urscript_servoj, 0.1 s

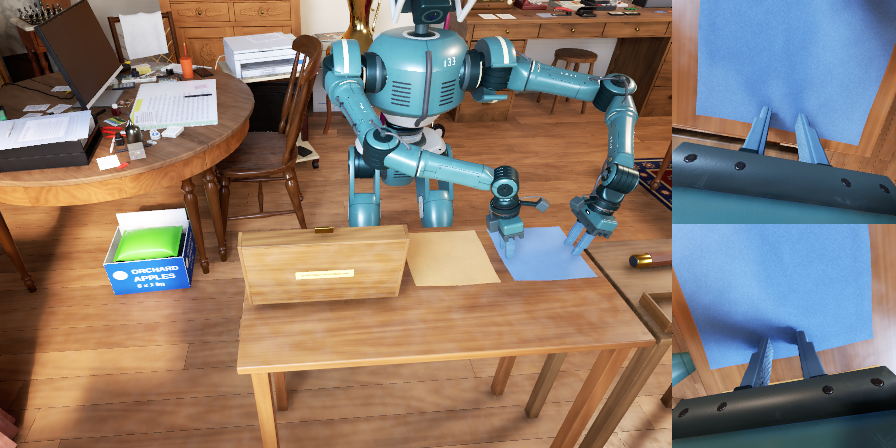R joints 72 -11 -91 59 -102 70 -19, 450 177 775, 0 24 -97, 100 -2 0, 30. L joints 82 66 -103 90 -79 64 -72, 453 354 775, 0 -24 -97, -100 2 0, 31. Torso joints 332. Base. Camera 1341 -342 1529, -81 7 -59, 8 100 0
servoj([1.2633, -0.1965, -1.5856, 1.0275, -1.7729, 1.2215, -0.3309]) # right
rq_move(185) # right
servoj([1.4327, 1.1537, -1.8050, 1.5695, -1.3826, 1.1196, -1.2525]) # left
rq_move(183) # left
set_torso([0.332])
set_base([0.000, 0.000, 0.0000])

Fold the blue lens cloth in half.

servoj([1.2517, -0.2082, -1.5919, 0.9966, -1.7723, 1.2159, -0.3459]) # right
rq_move(204) # right
servoj([1.4171, 1.1428, -1.8096, 1.5544, -1.3797, 1.1074, -1.2637]) # left
rq_move(202) # left
set_base([0.000, 0.000, -0.0002])
